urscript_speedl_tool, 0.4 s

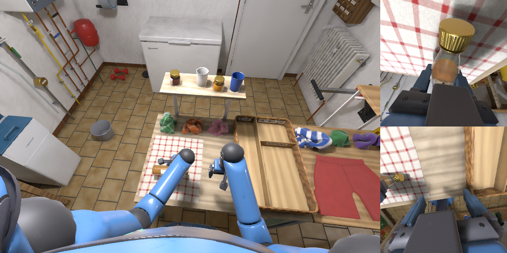R 144 738 258, 0 100 0, 100 0 -10, 94. L -120 874 331, -47 88 5, -10 0 -99, 56. Base. Head 6 54. Camera 918, 0 81 58, 100 0 0

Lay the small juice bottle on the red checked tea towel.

speedl(in_tool([0.000, 0.000, 0.000, 0.00, 0.00, 0.00]), a=5) # right
rq_move(0) # right
speedl(in_tool([0.006, -0.015, 0.013, 0.00, 0.00, 0.00]), a=5) # left
rq_move(123) # left
set_base([0.000, 0.000, 0.000])
set_head([0.00, 0.00])
